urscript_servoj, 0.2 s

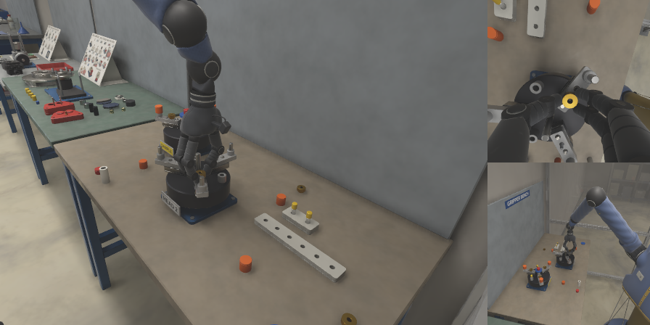R joints 138 3 117 121 40 30 -13, 472 -652 139, -5 2 -100, -92 39 6, 20, tips 0 -23 177, 15 21 178, -15 19 178. Torso joints 573. Base. Camera -134 -968 540, 83 27 -48, 34 -94 5
servoj([2.4055, 0.0581, 2.0434, 2.1176, 0.6918, 0.5227, -0.2196])
rq_move(221)
set_thumb([0.000, -0.023, 0.177])
set_index([0.015, 0.021, 0.178])
set_middle([-0.015, 0.019, 0.178])
set_torso([0.573])
set_base([0.000, 0.000, 0.0000])

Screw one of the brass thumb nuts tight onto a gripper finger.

servoj([2.4053, 0.0586, 2.0437, 2.1179, 0.6918, 0.5218, -0.2200])
rq_move(229)
set_thumb([0.000, -0.015, 0.174])
set_index([0.015, 0.016, 0.177])
set_middle([-0.015, 0.016, 0.177])
